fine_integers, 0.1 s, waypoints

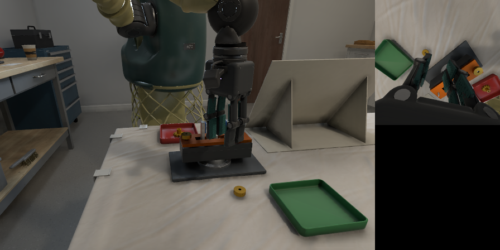R 786 -263 141, -1 0 -100, -99 -17 1, 38. Base. Camera 1126 -552 334, -80 47 -37, 51 86 -1
78614,-26277,14061,23988,-20181,-128,3814,0,0,0

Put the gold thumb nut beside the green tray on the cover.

81438,-25368,10926,26009,-17578,30,3817,54,2,-10
